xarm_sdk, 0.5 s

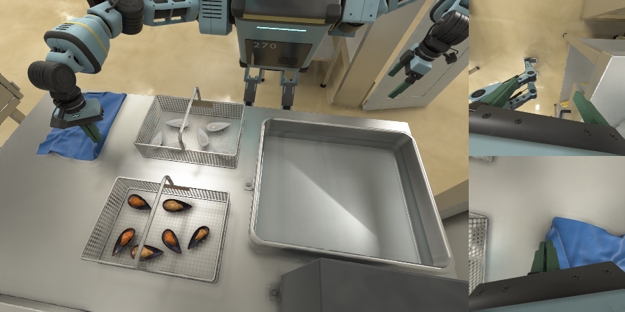R 638 -532 947, 14 5 -99, 44 -90 1, 2. L 265 419 955, -4 -21 -98, 98 -19 0, 110. Camera 987 -37 1514, -52 -9 -85, -15 99 -1
right.set_servo_cartesian([638.4, -532.2, 947.2, 179.1, -8.7, 26.5])
right.set_gripper_position(17)
left.set_servo_cartesian([265.3, 419.0, 955.4, 179.7, 12.5, 79.1])
left.set_gripper_position(850)

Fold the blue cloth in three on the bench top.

right.set_servo_cartesian([671.1, -583.0, 953.5, 164.8, -21.5, 40.1])
right.set_gripper_position(0)
left.set_servo_cartesian([265.0, 419.0, 955.4, 179.7, 12.4, 79.1])
